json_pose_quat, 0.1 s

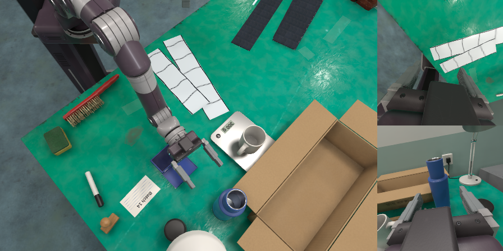R 472 -685 190, 62 -77 -13, -78 -63 3, 94. L 412 -48 271, 0 0 -100, 0 -100 0, 94. Camera 421 -848 908, 0 40 -92, 100 0 0
{"right": {"position": [0.472, -0.685, 0.190], "rotation": [0.295, 0.681, -0.315, 0.592], "gripper": 0.094}, "left": {"position": [0.412, -0.048, 0.271], "rotation": [0.001, -1.000, 0.000, 0.000], "gripper": 0.094}}

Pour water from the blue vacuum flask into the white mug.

{"right": {"position": [0.475, -0.681, 0.186], "rotation": [0.284, 0.675, -0.314, 0.604]}, "left": {"position": [0.411, -0.048, 0.271]}}
